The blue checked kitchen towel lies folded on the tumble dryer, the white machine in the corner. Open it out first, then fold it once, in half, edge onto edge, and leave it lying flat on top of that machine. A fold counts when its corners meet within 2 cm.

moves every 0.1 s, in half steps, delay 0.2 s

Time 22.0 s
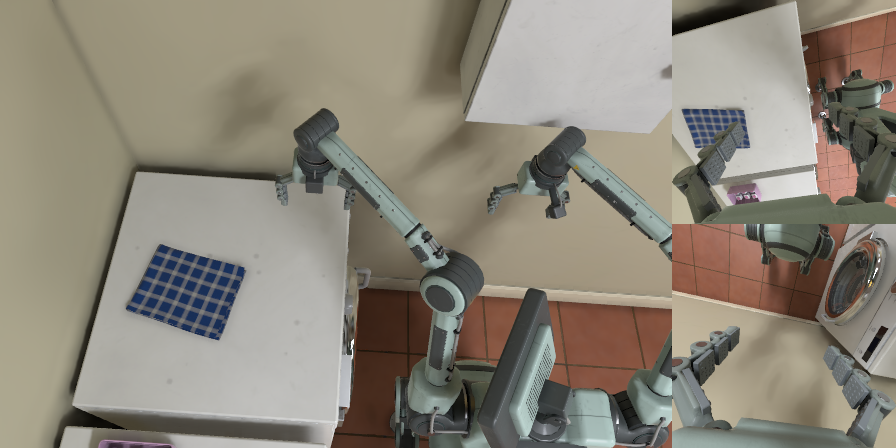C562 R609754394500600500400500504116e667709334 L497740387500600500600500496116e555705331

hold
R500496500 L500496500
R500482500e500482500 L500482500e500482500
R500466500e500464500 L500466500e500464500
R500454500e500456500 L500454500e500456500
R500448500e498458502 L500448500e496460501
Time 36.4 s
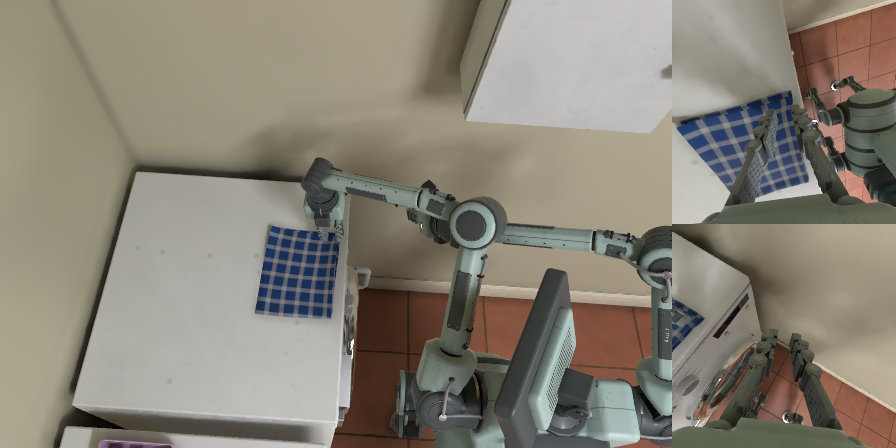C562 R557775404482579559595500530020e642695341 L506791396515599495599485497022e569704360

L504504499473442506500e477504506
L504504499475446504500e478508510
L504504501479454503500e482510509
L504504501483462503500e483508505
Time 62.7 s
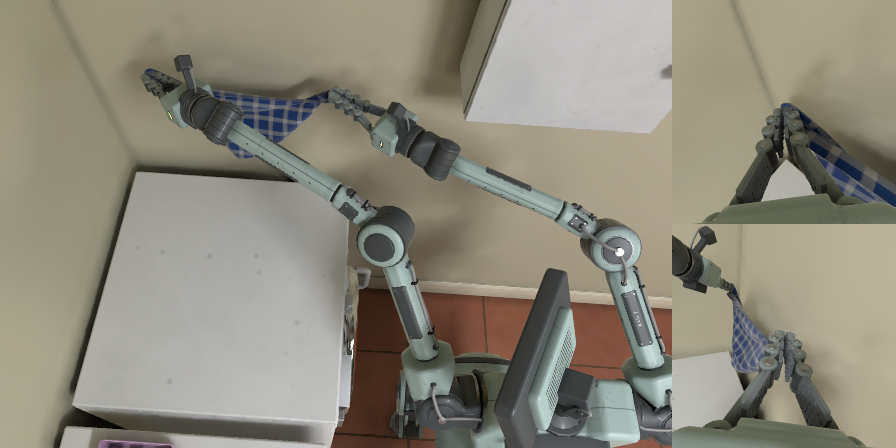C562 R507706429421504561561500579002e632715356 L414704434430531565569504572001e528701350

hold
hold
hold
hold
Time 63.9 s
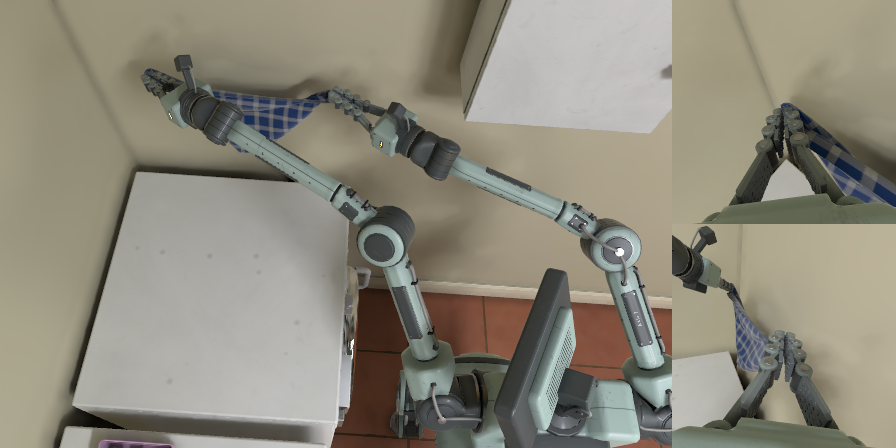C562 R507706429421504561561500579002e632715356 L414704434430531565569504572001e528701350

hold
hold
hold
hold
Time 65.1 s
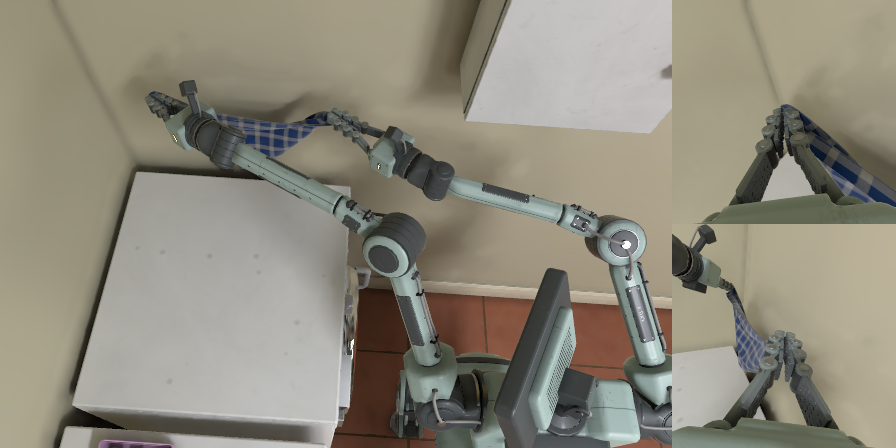C562 R506719420421504561561500579002e638721363 L415717424430530564568504573001e529691336

R500484510 L496486510e524510540
R504432549 L490430547
R505412564498500498500 L495408566
R502408559e470478473 L493410566
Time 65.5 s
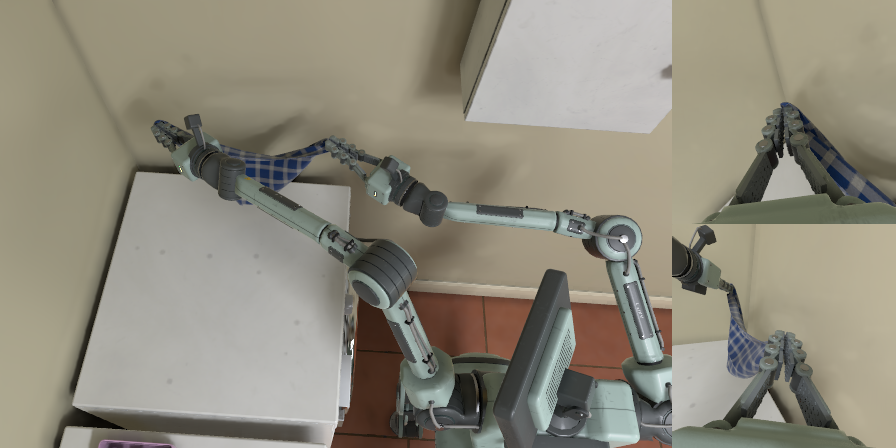C562 R506725416421504561561500579002e638723364 L415723420430531565569503573001e526689331

R501442533e481506495 L493446539
R500516490 L502516490
R497568455 L506568450
R496582439 L509586435
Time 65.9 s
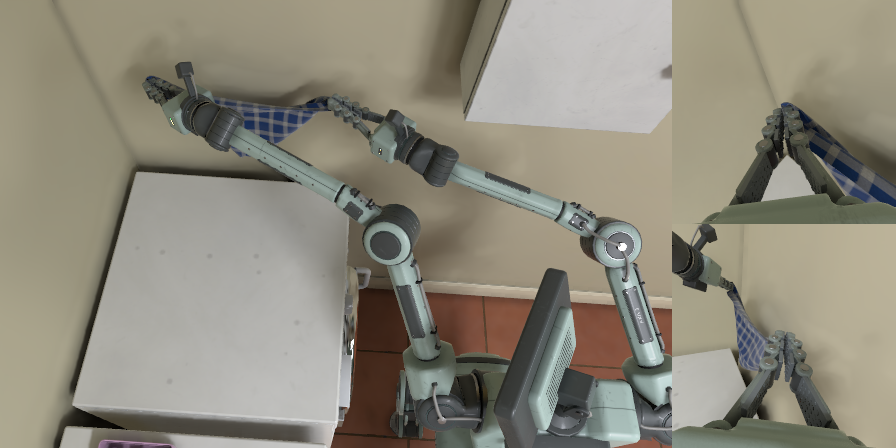C562 R506709427421506561561500579002e634718359 L414706432430532564568504573001e530701351

R498586439 L509590435e449444372
L508552467e462472423
R498480514 L498480514e527514547
R504432551 L492430549
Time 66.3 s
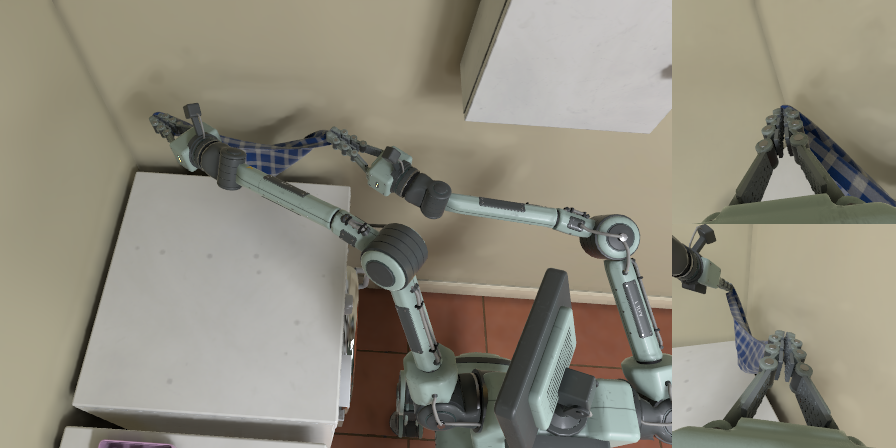C562 R506725416421505561561500579002e639727367 L416723420429530564568504573001e527689331

R506416560e479450466 L497414564
R503414557e473468469 L492414559
R500438536 L493442539
R501502496 L500508498
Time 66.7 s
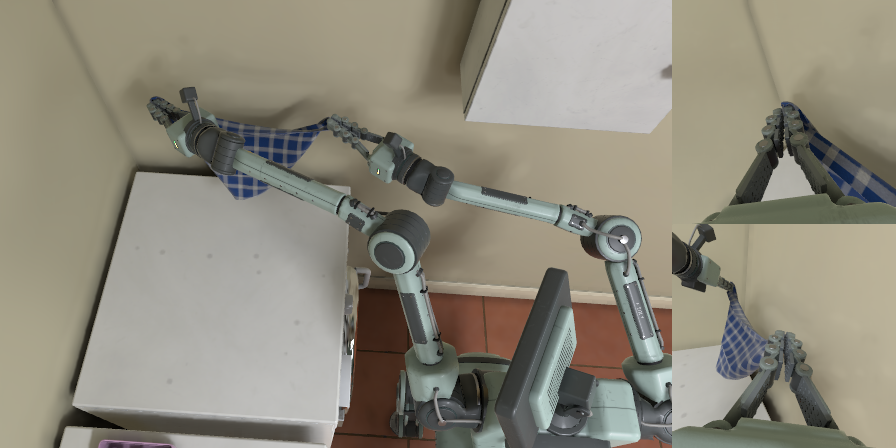C562 R506716423421505561561500579002e636721363 L415713427430532564568504573001e532696347

R498556461 L505556460
R497574447 L508576442
R497576447 L508580442
R498574449e514540525 L507578446
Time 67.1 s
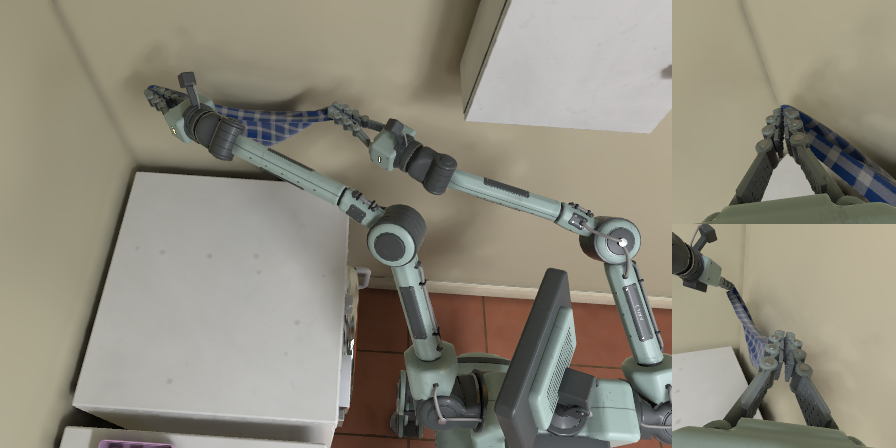C562 R506714423421505561561500579002e636722363 L415712428430530564568504573001e532697347

R499526484e505512507 L503528480
R500466524e494478487 L498466522
R506436550e488458476 L498434550
R505428552e484458473 L497428554
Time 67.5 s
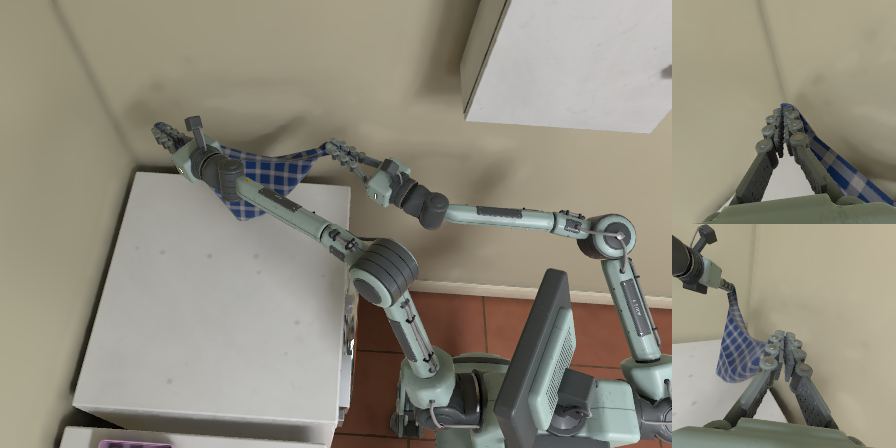C562 R506727414421504561561500579002e639729368 L416725418430530565568503573001e526689329

R500426547502500500500e478470474 L490428549
R501426545e471486479 L490428547
R502446535 L496452536
L499480516
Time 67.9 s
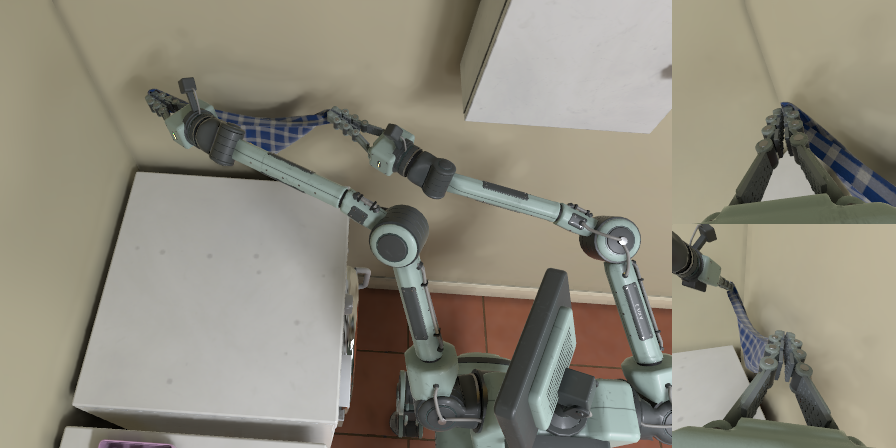C562 R506712425421505561561500579002e635721362 L414710429430532564568504573001e532699350

R500494502
R500498500
hold
hold
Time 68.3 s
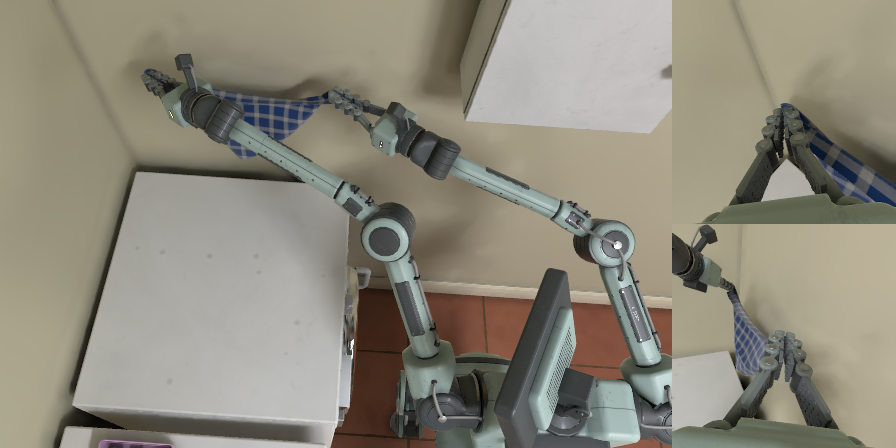C562 R506706429421505561561499579002e632721360 L414704434430531564568504573001e529703353

hold
hold
hold
hold
